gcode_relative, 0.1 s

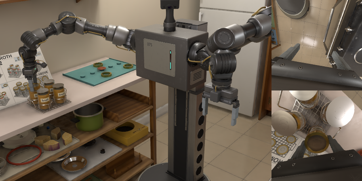R 554 -585 109, 0 0 -100, 67 74 0, 71. L 375 510 227, 0 0 -100, 0 100 0, 110. Base. Camera 1330 1070 801, -64 -67 -39, -71 70 -4

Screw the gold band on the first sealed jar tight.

T1 G91 G1 X0.0 Y-0.4 Z0.2 A0.0 B0.0 C0.0 S82.4
